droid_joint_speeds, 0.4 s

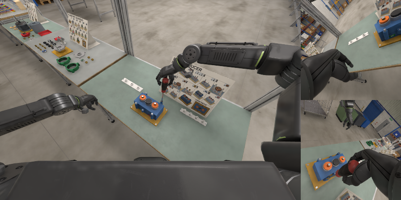R joints 102 41 -111 99 116 -44 -33, 507 -78 1145, 0 -3 -100, 18 98 -3, 37, tips 13 14 104, 20 64 105, 5 64 105, -9 34 55, -19 34 48. L joints 35 87 -61 127 42 -42 50, 421 323 1043, 0 0 -100, -99 17 0, 10, tips 13 -24 105, 13 -56 106, 5 -37 62, -9 -34 55, -18 -33 50. Torso joints 892. Base. Head 0 56. Camera 125 1 1550, 56 0 -83, 0 -100 0

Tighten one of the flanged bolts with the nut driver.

[-0.16, -0.47, 0.18, -0.80, 0.44, -1.16, -1.71, 0.63, 0.000, 0.013, 0.000, 0.000, -0.015, 0.000, 0.003, -0.013, 0.000, 0.000, 0.000, 0.000, 0.002, -0.002, 0.003, 0.00, 0.01, 0.00, 0.01, 0.00, 0.00, 0.00, 0.88, 0.000, 0.000, 0.000, 0.000, 0.000, 0.000, 0.000, 0.000, 0.000, 0.000, 0.000, 0.000, 0.000, 0.000, 0.000, -0.001, 0.000, 0.000, 0.000, 0.00, 0.00]
